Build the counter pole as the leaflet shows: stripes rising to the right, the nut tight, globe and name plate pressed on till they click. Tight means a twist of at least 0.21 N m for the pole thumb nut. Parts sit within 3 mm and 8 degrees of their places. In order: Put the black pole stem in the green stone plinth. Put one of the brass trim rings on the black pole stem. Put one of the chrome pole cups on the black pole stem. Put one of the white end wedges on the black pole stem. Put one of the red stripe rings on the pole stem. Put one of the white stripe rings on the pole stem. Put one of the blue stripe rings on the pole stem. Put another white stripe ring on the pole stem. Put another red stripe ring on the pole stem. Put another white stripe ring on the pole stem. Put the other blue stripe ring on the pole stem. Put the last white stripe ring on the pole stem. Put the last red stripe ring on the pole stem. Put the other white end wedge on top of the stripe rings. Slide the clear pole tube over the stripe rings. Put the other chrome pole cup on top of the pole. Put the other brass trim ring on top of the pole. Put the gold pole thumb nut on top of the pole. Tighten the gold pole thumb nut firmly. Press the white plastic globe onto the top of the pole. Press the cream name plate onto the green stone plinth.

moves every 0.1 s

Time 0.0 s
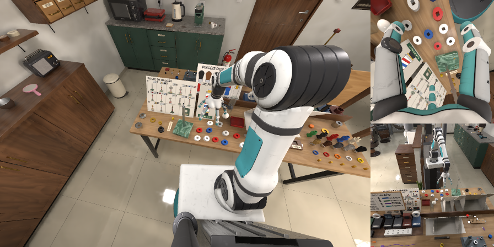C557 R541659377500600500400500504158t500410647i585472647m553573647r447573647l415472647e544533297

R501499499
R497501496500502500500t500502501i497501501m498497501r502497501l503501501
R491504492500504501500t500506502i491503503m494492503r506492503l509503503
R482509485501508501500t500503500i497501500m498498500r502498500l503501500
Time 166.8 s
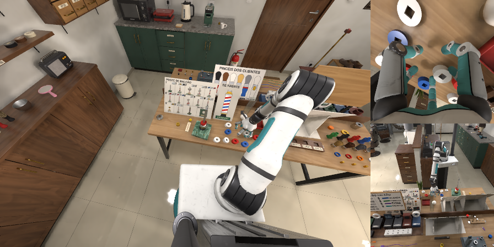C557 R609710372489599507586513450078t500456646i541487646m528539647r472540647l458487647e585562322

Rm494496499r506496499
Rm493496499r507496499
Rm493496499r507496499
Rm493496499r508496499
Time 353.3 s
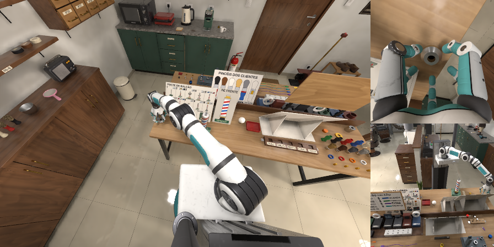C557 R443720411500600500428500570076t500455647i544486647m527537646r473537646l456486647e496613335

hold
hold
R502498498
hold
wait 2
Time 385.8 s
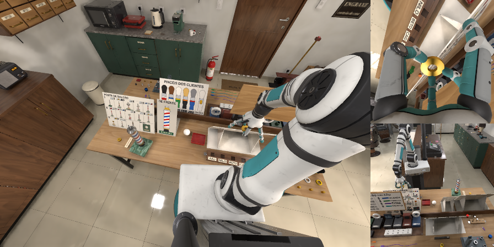C557 R586660346501600499549500587044t500470634i589471645m518524634r481524634l400467640e554529279

R444499502500484501500
R444498501500484501500
R444498501501484501500
R444498501501484501500
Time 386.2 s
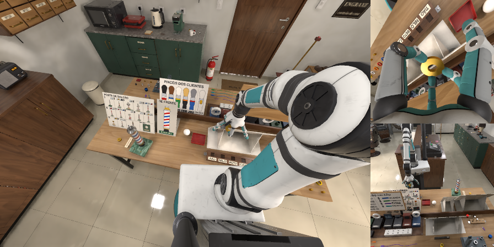C557 R562660347501600500527500596044t500470634i589471645m518525634r481524634l400467640e548527274

R443498502500485502500
R443497502500485502500
R444496502500487501500
R444495502500491501500
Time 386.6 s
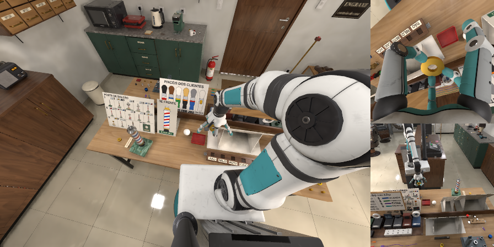C557 R537659347501600500506500600044t500470634i589471645m518525634r481524634l400467640e545527272

R444495502500495501500
R444496502
R444496502
R444496502
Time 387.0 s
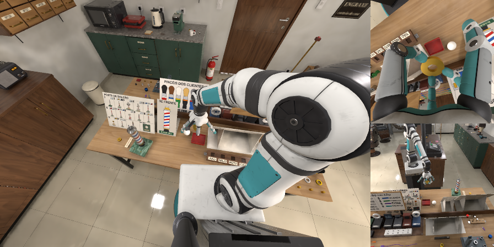C557 R513657348501600500503500600044t500470634i589471645m518525634r481524634l400467640e541528275

R444496502
R443496503
R443495503
R444495503
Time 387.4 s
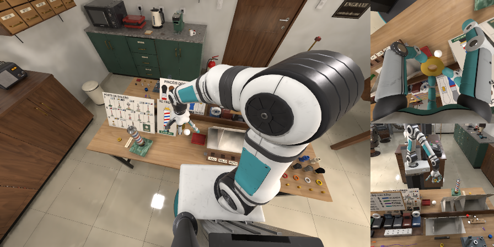C557 R489656349501600500503500600044t500470634i589471645m518525634r481524634l400467640e534529281

R445495503
R445496503t500507496m496496498r504496498
R444496502
R444495501
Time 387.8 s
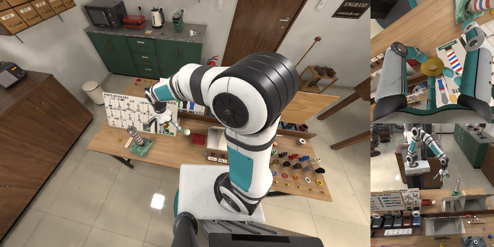C557 R465654350501600500504500600045t500471633i589471645m519525635r481524635l400467640e523533288

R444495501
R444495501
R444495501
R445495501
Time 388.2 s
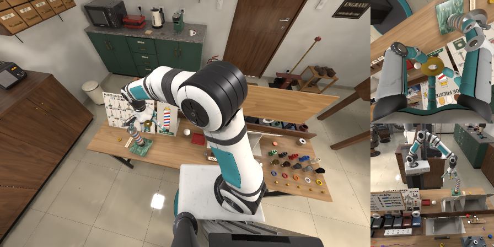C557 R440653350501600500504500600045t500471633i589471645m519525635r481525635l400467640e511540293

R445496500
R447496500
R452497500
R460499501
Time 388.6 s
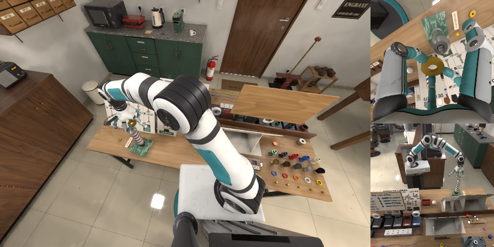C557 R418652351501600500504500600045t500471633i589471645m519525635r481525635l400467640e498550297

R475503500
R488505500
R497504500
R501502499
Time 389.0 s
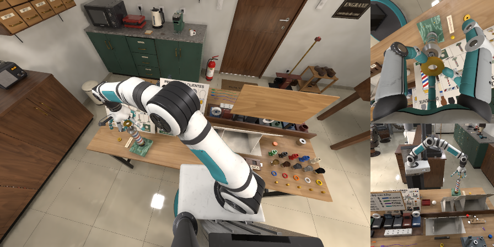C557 R413654351501600500504500600045t500471633i589471645m519525635r481525635l400467640e493555298

R502501499500500501500
R501499499
hold
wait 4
R503499498t500505497m495495497r505496497
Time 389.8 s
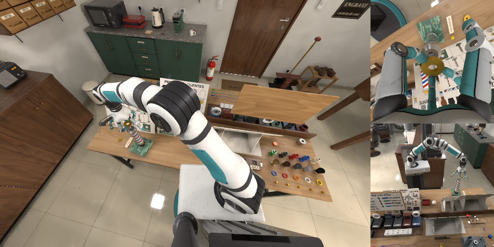C557 R413655351500600500504500600045t500471633i589471645m519525635r481525635l400467640e493555299

R504499498
R503498499
hold
hold
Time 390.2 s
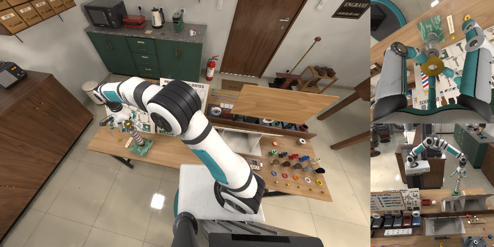C557 R414655351500600500504500600045t500471633i589471645m519525635r481525635l400467640e493554298

R501502498502500500500
R501505498503500501500
R501510497504500501500
R501514498504500501500
